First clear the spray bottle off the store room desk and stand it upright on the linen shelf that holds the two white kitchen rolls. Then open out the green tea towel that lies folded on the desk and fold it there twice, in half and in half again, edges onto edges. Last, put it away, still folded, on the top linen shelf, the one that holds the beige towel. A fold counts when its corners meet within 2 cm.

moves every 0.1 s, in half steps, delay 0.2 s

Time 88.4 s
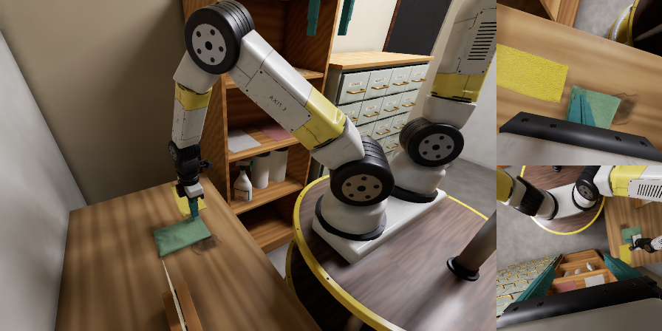C532 R552505429500600500414500449110e631469404 L450644395500600500555500416000e488501364

L502470402500506500500
L502482409500506500500
L501492424500504500500
L502498456
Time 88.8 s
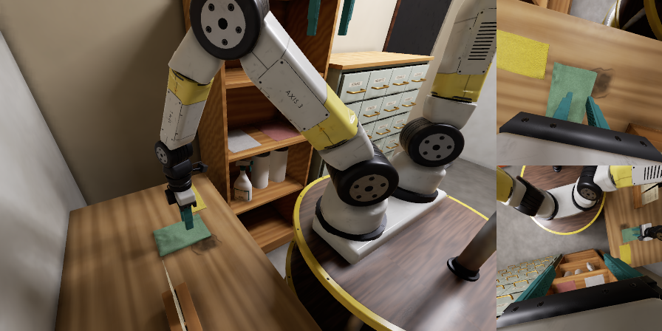C532 R552505429500600500414500449110e630469404 L450636374499600500552500414032e493495349

L502498486
hold
hold
L503512500
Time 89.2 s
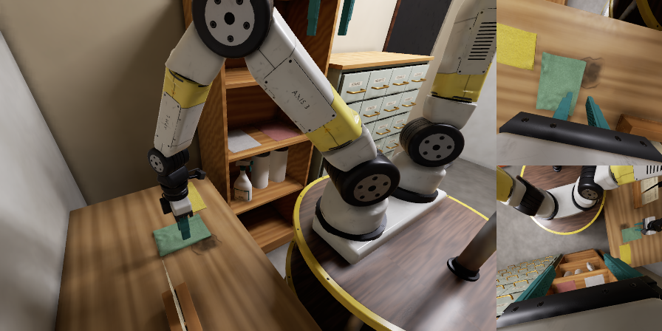C532 R552505429500600500414500449110e630469404 L450636369500600500551500414032e494495346

L501528502
L501536502
L501536502
L503538500
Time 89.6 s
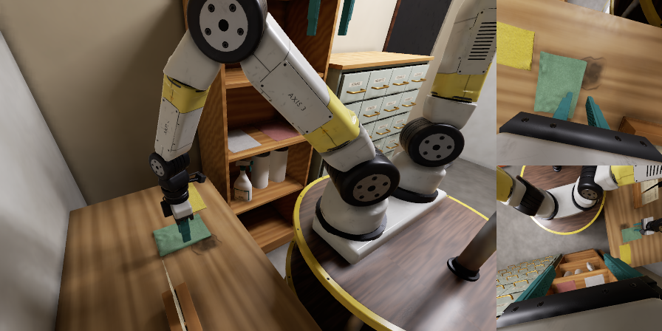C532 R552505429500600500414500449110e630469404 L450642369500600500551500414032e490498348

L502538499
L500534497
L498528501
L500516500
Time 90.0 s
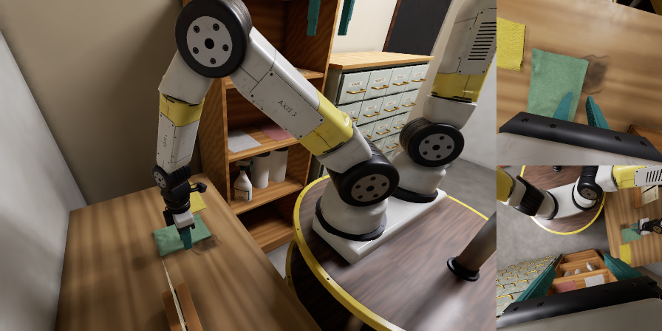C532 R552505429500600500414500449110e631469404 L449650369500600500551500414032e485504350

hold
hold
hold
L502500499
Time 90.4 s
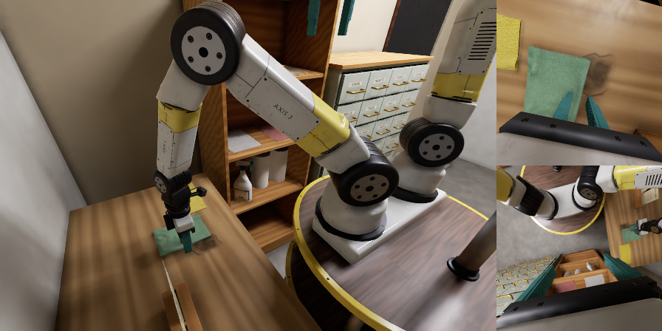C532 R552505429500600500414500449110e631469404 L449653369500600500551500414032e484505351

L502502499
L502502499
L503502500500500500494
L500502503
L499502506
L498502507
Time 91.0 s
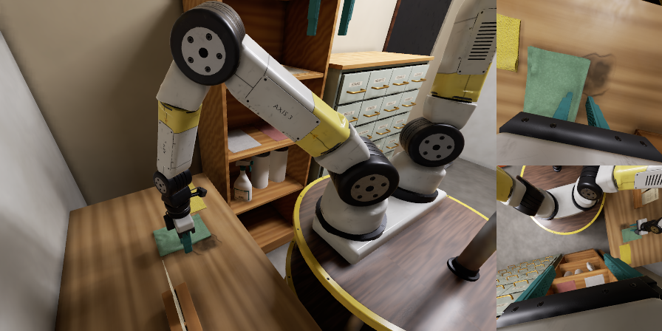C532 R552505429500600500414500449110e630469404 L449653369499600500551500414032e484506351

L498502507499500498494
L497502510
L499502508500500500494
L499502508
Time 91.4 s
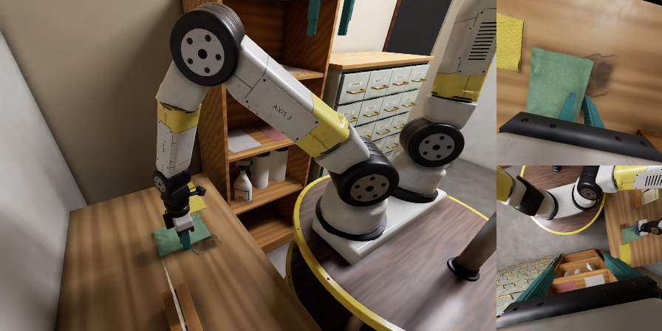C532 R552505429500600500414500449110e630469404 L448653371500600500551500414020e483506352

L499502508500500500495
hold
L501502502500500500497
hold
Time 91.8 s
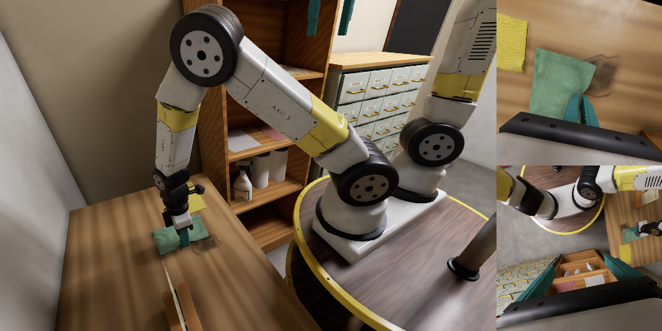C532 R552505429500600500414500449110e630469404 L447653373500600500551500414009e483507353

L503502500500500500497
hold
hold
L503502500500500500504
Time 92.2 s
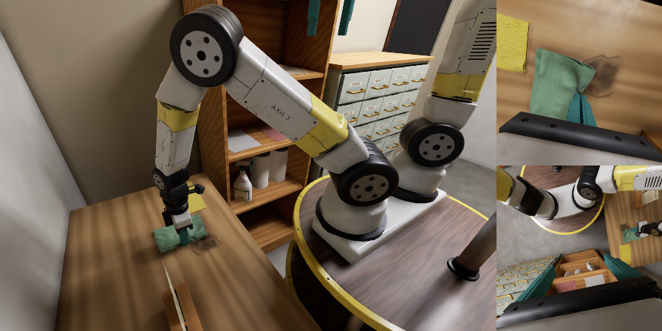C532 R552505429500600500414500449110e630469404 L447653373500600500551500414002e483507353

R514500502 L501492502
R532500509 L499474506
R549500516 L497452510500502500500
R560500520 L497432512500506500500
R564502522 L501418514500512500500
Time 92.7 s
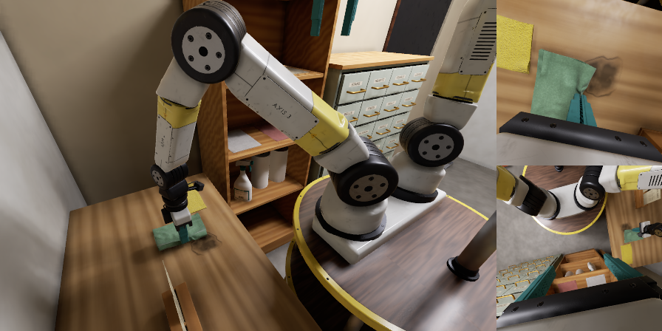C532 R558505431500600500414500449110e635470403 L446648374500600500550500414003e486503352

R565502521 L505412516500520500500
R567502523 L513414520500528500500
R567500523 L520420520500534500500
R567498523 L527428523500538500500
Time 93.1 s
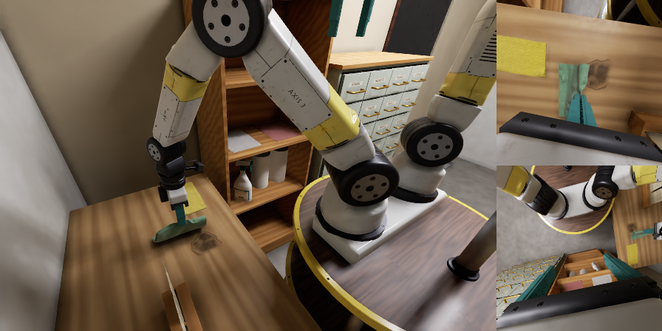C532 R572506436499600500414499449110e645471399 L447629378499600500537500407003e496493350

R565498521 L529436526500538500500
R565502521 L529440529500536500500e540472493
R563502521 L533444531500536500500
R563500521 L537448533501536502500
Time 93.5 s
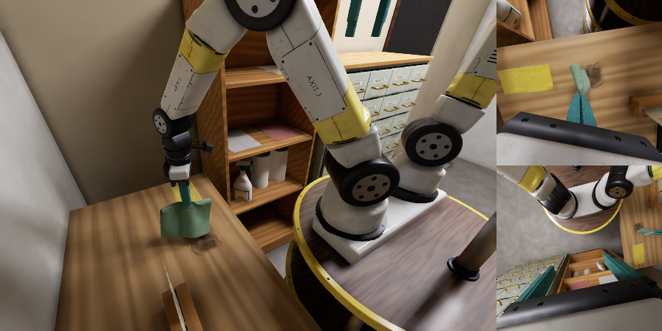C532 R586506442499600500414499449110e653472395 L453614384499600500509500400003e507485349

R565500521 L536450535501536502500
R565502521 L536452535501536502500
R564504522 L533454535501536502500
R564504522 L535454534501536502500
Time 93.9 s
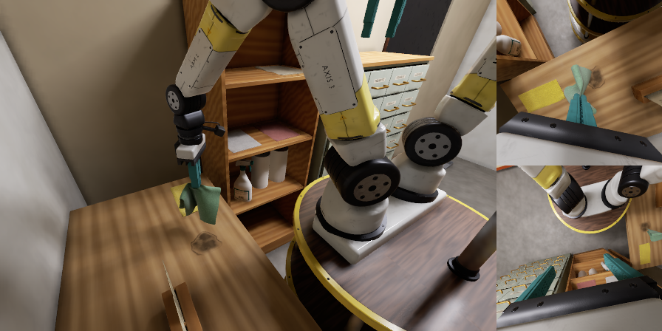C532 R600506447499600500414499449110e659474392 L460603391497600501481500402003e516479349

R564502522e524508495 L536452535501538502500
R564502522 L539452536501536502500
R564500522 L539452536501536502500
R563500521 L538452534501536502500
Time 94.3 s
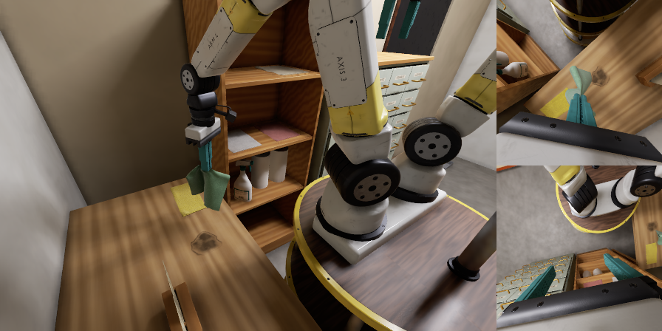C532 R614507452499600500414499449110e664476390 L468593400496600503454500411002e526475351

R563500521 L535450534501536502500
R557500517 L535450534500536503500
R547498513 L536452535500536503500
R529498509 L535454537501536502500
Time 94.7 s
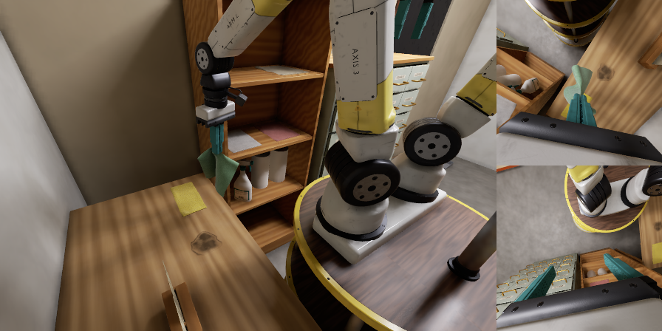C532 R627507457499600500414499449110e667477388 L476582408495600504431499427002e536472352

R512498503 L535456537501538502500
L527468527500528503500
L511486512501512502500
R500500497
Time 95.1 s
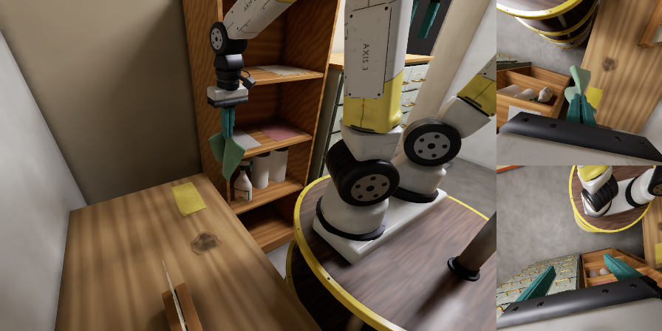C532 R631507458499600500414500449110e667477388 L483573415494600505415497447002e542470353

hold
L502498499500500500500
hold
hold
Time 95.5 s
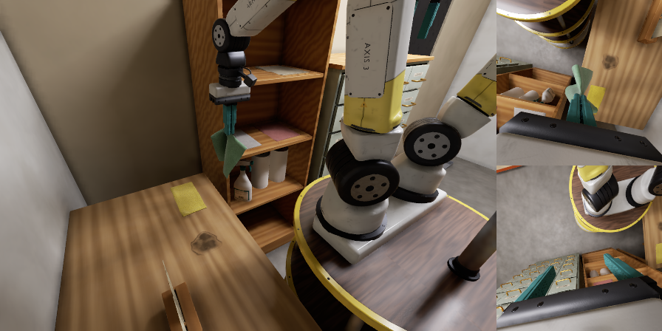C532 R631507458500600500414500449110e667477388 L483573416494600506414498448002e542470353

R502498496 L500500497
hold
hold
hold
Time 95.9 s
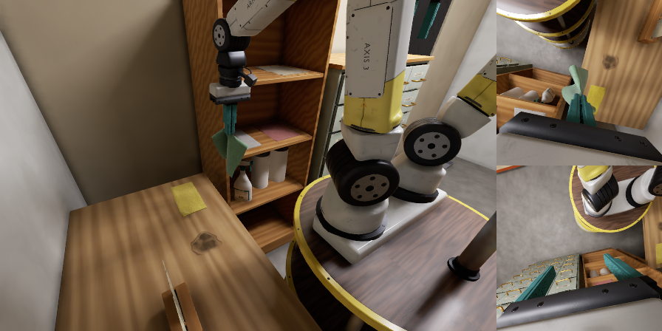C532 R631507458500600500414500449110e667477388 L483573416494600506414498448002e542470353

hold
hold
L516480515500516503500
L529462533501532504500
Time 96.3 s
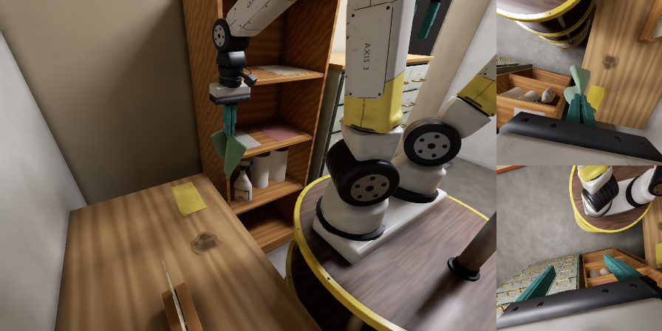C532 R631507458500600500414500449110e667477388 L483573416494600506414498448002e542470353

L534458539499536506500
L534464539500536503500
L533464541501536504500
L533464541501536504500
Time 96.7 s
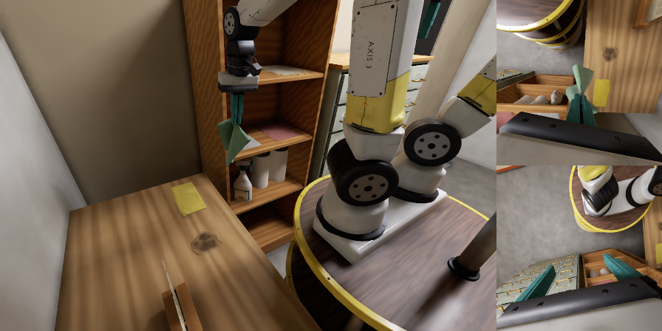C532 R631507458500600500414500449110e667477388 L490565424492599507404495472002e546470353

L531466542499536506500
L531468542499536506500
L531468539500536507500
L531468539502536506500
